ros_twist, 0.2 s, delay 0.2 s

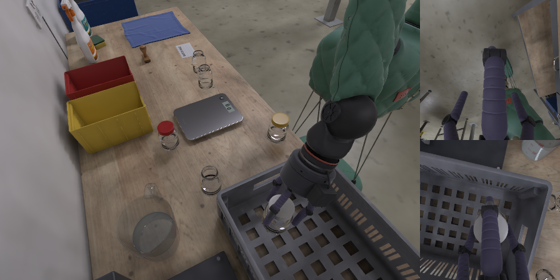R 365 -711 1029, 12 -44 -89, -72 -65 23, 68. L 555 -106 1168, 0 0 -100, 0 -100 0, 102. Camera 489 -896 1520, -59 22 -78, 42 91 -6

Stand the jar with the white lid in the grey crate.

right_twist: {linear: {x: -0.002, y: 0.006, z: -0.035}, angular: {x: 0.00, y: 0.00, z: 0.00}}
right_gripper: {position: 0.042}
left_twist: {linear: {x: 0.000, y: 0.000, z: 0.000}, angular: {x: 0.00, y: 0.00, z: 0.00}}
left_gripper: {position: 0.102}
